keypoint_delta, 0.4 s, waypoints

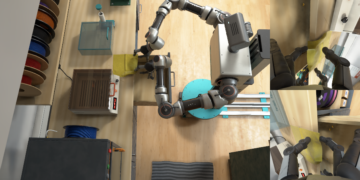R -79 1420 812, -67 74 2, 74 67 -3, 23, tips 0 -21 145, 23 102 129, 0 20 147, -23 102 129. L -64 1401 668, -79 62 2, -62 -79 1, 41, tips 0 30 145, 23 -102 130, 0 -29 147, -23 -103 129. Base. Camera 2313, -6 94 35, 100 7 0

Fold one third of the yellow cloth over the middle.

R531498494468454501480491501t500490500i500501500m500510500r500500500 L500500500497497500502504500t500500500i500499500m500500500r500500500 B500500500
